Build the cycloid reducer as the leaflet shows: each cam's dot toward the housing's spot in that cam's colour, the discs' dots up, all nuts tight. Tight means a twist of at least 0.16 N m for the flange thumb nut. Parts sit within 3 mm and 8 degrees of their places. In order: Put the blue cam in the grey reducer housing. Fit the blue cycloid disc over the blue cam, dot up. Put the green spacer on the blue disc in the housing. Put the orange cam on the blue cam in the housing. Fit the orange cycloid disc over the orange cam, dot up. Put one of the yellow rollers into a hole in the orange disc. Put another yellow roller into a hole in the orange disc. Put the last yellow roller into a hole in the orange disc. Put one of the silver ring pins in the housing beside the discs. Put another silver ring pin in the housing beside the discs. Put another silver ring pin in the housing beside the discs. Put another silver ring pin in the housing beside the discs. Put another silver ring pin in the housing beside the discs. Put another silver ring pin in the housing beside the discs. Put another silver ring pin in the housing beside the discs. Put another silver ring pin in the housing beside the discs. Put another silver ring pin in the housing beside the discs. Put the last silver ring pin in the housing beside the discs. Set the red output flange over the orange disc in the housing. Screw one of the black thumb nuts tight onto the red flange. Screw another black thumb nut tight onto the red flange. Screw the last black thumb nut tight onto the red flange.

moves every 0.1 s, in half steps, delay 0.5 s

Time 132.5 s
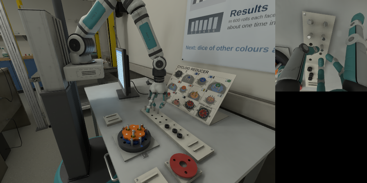C522 R528589419500600499594500467026t500479646i606466635m513517646r487517646l387464629e479438430

hold
R497498497
hold
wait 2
R500504500
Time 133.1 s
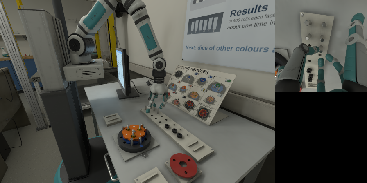C522 R528590419500600500594500466026t500479646i606466635m513517646r487517646l387464629e480438430

R500508500
R500518500
R498524501t500501500i506498494r501499500
R498520501t500504500m498497500r503497500
R498510499
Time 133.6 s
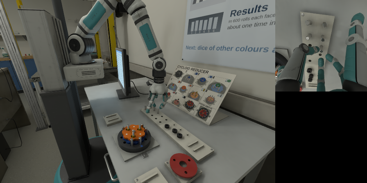C522 R528590419500600500594500466026t500479646i606466635m513517646r487517646l387464629e479438430

R498504499t500504500m498497500r503496500
R498500499t500504500i505498495m497496500r503496500
Rt500504500r503496500
Rt500504500m497496500r503496500
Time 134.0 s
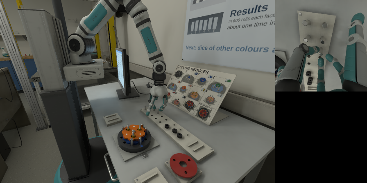C522 R528595419500600500594500466026t500479646i607466635m513517646r488517646l387464629e482441429

Rt500504500m497496500r503496500
Rt500504500m497496500r503496500
Rt500499500m497496500r500500499
Rt500502499m499499499r502497498
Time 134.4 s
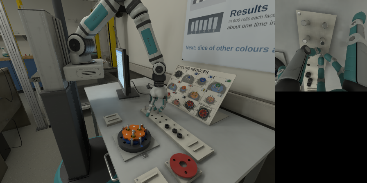C522 R528596419500600500594500466016t500485646i608465633m510514646r491512647l387464629e483442429

Rt500510494i502499498m495493495r506491494l503501503
Rt500518489i499500501m492489491r510487491l506502505
Rt500516491i496501503r509488492
Rt500515491i495502504m492490492l506502505
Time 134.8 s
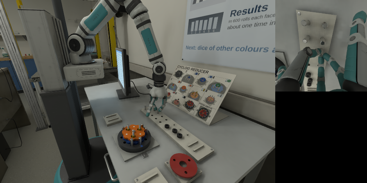C522 R528596419500600500594500466009t500487647i609465633m508510647r493510648l387464629e483442429

R498488499i494502504l506502505
R498472499i494502504l506502505
R496444493i494502504l506502504
R492412483i494502504l507502504
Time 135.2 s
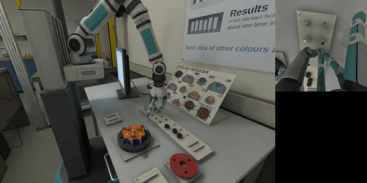C522 R528596419500600500594500466007t500489646i608465634m507509646r494509647l391465632e483442429

R481408456502502501500i493502504m491489492r509487491l507502504
R466432418l507502504
R456464387499502502500t500517489i496501502m490488491r510486490l507502504
R449488372t500519487i496501502m489487489r511485488l506502503
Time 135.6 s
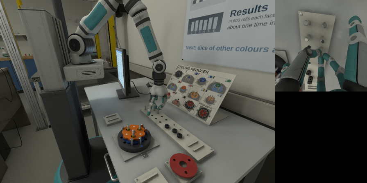C522 R528592419500600500594500466007t500489646i601467639m507509646r494509647l397467638e481440429

R448498368t500520486i496501502m488486488r512484487l505501502
R447500368
R449508372498502499500i498501501
R452524379
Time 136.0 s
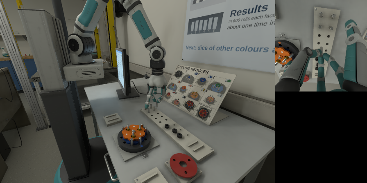C522 R523575406500600501594500465006t500489646i594469643m507509646r494509647l405469642e468430426

R462534409
R479534447
R492524477498500501500
R496510493t500516490i499500500m490488491r510486490
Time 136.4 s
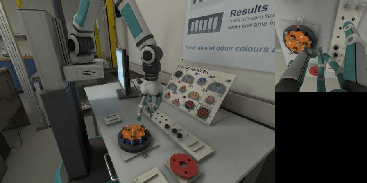C522 R512574377500600501594500465006t500489646i590470645m507509646r494509647l411471645e462430413

Rt500513492m491491493r509488492
hold
Rr509488491
Rm491490492
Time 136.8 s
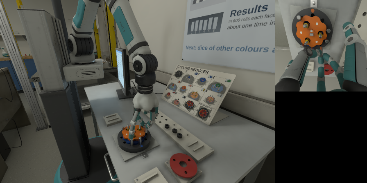C522 R506581360500600501593500464006t500489646i590471645m507509646r494509647l411471645e462436401

hold
R499498504
hold
hold
